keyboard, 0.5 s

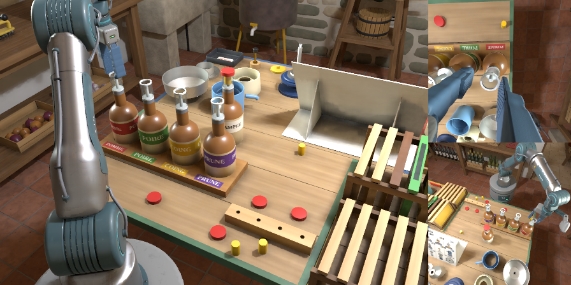R -347 553 1106, 0 100 0, -67 0 74, 48. Base. Camera 829, -3 61 79, 100 4 0

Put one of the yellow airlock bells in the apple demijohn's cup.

> a50 r7 s57 i2 j2 x13
